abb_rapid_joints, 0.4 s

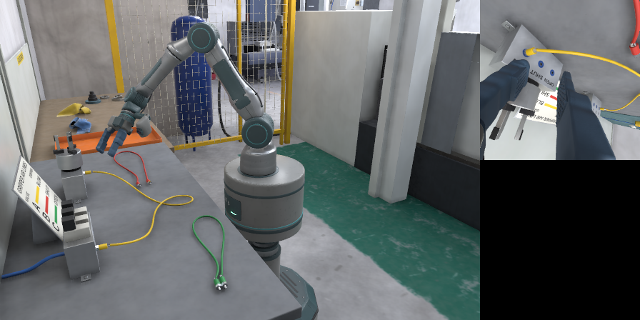R joints 37 24 110 64 50 -122, 578 -195 118, 59 41 -69, -62 79 -5, 43. Torso joints 99. Base. Camera 768 1195 618, -44 -81 -38, -88 48 -1
MoveAbsJ [36.6,24.3,110.4,64.0,49.5,-121.8], vmax, fine, tool0;
g_MoveTo 42.5;
Set_torso [98.6];
Set_base [0.0,0.0,0.0];

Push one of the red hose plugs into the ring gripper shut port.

MoveAbsJ [34.1,21.1,113.6,58.4,47.3,-132.9], vmax, fine, tool0;
Set_base [0.1,-0.1,0.0];
